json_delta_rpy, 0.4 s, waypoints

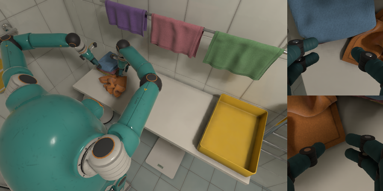R 514 151 929, 8 22 -97, 95 29 14, 26, tips 0 -22 145, 12 22 146, -12 21 146. L 452 313 964, 36 -6 -93, -21 -98 -2, 44, tips 0 31 146, 12 -31 147, -12 -30 147. Base. Camera -14 -412 1667, 48 37 -79, 58 -81 -2

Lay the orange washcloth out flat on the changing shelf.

{"right": {"position": {"x": 10.4, "y": 11.6, "z": -20.1}, "rotation": {"roll": -6.2, "pitch": 3.6, "yaw": 20.5}, "thumb": {"thumb_x": 0.0, "thumb_y": -0.1, "thumb_z": 0.0}, "index": {"index_x": 0.0, "index_y": -0.5, "index_z": -0.2}, "middle": {"middle_x": 0.0, "middle_y": 0.2, "middle_z": -0.3}}, "left": {"position": {"x": -22.4, "y": -32.3, "z": -45.9}, "rotation": {"roll": 6.0, "pitch": 2.2, "yaw": -5.4}, "grip": 0.21, "thumb": {"thumb_x": 0.0, "thumb_y": -9.6, "thumb_z": -1.0}, "index": {"index_x": 0.0, "index_y": 8.5, "index_z": -1.0}, "middle": {"middle_x": 0.0, "middle_y": 8.0, "middle_z": -1.1}}, "base": {"forward": -0.1, "left": 0.0, "turn_left": 0.0}}
